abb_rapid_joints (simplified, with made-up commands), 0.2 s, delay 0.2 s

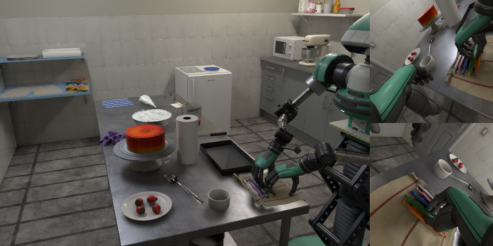R joints 40 21 -62 92 14 -69 52, 506 -7 870, 1 0 -100, 99 16 1, 9, tips 16 34 124, 21 59 125, 5 57 125, -12 55 122, -27 55 109. L joints 37 44 -40 92 65 -52 -16, 551 170 945, 11 -10 -99, -73 67 -14, 60, tips 15 -10 124, 21 -84 125, 4 -85 125, -13 -85 121, -28 -87 109. Torso joints 354. Base. Camera 1228 1047 1594, -31 -89 -34, -94 33 -1
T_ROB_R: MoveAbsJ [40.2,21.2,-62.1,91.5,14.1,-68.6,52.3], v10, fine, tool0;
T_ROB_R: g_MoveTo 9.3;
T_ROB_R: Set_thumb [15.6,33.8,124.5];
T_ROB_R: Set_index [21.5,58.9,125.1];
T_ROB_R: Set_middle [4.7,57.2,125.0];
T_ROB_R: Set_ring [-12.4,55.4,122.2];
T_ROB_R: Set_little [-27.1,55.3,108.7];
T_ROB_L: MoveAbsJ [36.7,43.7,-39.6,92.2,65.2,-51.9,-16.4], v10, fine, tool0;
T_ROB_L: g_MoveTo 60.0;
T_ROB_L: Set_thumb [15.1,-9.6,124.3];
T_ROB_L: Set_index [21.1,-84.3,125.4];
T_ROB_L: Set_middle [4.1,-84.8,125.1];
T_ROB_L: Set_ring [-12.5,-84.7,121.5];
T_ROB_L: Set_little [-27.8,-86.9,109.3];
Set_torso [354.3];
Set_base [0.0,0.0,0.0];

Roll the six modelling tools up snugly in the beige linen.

T_ROB_R: MoveAbsJ [40.1,21.1,-62.1,91.5,14.0,-68.6,52.3], v10, fine, tool0;
T_ROB_R: g_MoveTo 0.0;
T_ROB_R: Set_thumb [14.9,46.1,120.8];
T_ROB_R: Set_index [21.0,51.4,122.6];
T_ROB_R: Set_middle [4.0,53.7,123.9];
T_ROB_R: Set_ring [-12.7,53.8,121.4];
T_ROB_R: Set_little [-27.0,55.4,108.7];
T_ROB_L: MoveAbsJ [36.7,43.6,-39.6,92.1,65.2,-51.9,-16.5], v10, fine, tool0;
T_ROB_L: g_MoveTo 59.9;
T_ROB_L: Set_thumb [15.2,-9.6,124.3];
T_ROB_L: Set_index [21.1,-83.9,125.6];
T_ROB_L: Set_middle [4.1,-84.6,125.0];
T_ROB_L: Set_ring [-12.5,-84.9,121.5];
T_ROB_L: Set_little [-27.6,-86.0,109.2];
Set_base [0.1,0.0,0.0];
